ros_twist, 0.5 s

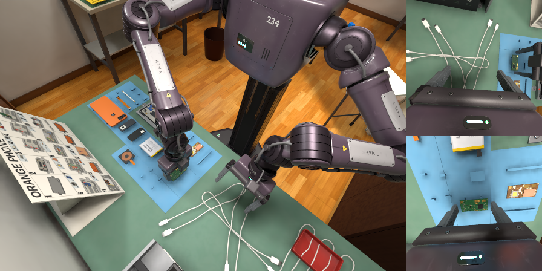R 491 16 30, 0 0 -100, -100 -1 0, 78. L 451 224 125, 40 -15 -91, -3 -99 15, 110. Base. Camera 676 269 719, -43 -35 -83, -69 72 6

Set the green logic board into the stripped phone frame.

right_twist: {linear: {x: 0.000, y: 0.000, z: -0.019}, angular: {x: 0.00, y: 0.00, z: 0.00}}
right_gripper: {position: 0.078}
left_twist: {linear: {x: 0.000, y: 0.000, z: 0.000}, angular: {x: 0.00, y: 0.00, z: 0.00}}
left_gripper: {position: 0.110}
cmd_vel: {linear: {x: 0.000, y: 0.000}, angular: {z: 0.000}}
